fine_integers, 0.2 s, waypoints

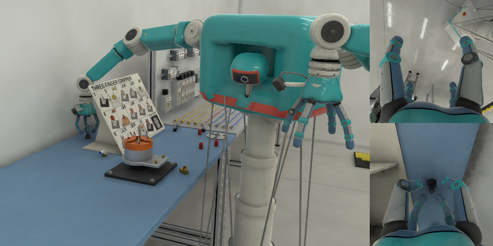R 244 -745 36, 0 1 -100, -32 -95 -1, 34, tips 0 -24 123, 24 0 123, 0 23 123, -24 0 123. L 337 366 305, 0 0 -100, 0 -100 0, 126, tips 0 73 123, 73 0 123, 0 -73 123, -73 0 123. Base. Camera 1078 736 536, -67 -69 -26, -72 69 3
24407,-74470,3648,-30875,5101,108,3414,0,-2404,12324,2360,0,12308,0,2350,12308,-2353,0,12313,33696,36623,30501,31408,4,-20,12610,0,7272,12312,7279,0,12308,0,-7279,12308,-7278,0,12309,0,0,0

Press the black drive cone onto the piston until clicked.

24365,-74512,3115,-30898,5116,95,3416,0,-2392,12294,2387,0,12318,0,2379,12318,-2381,0,12323,33695,36634,30518,31408,3,-31,12610,0,7274,12311,7281,0,12308,0,-7280,12308,-7279,0,12308,-6,0,-3
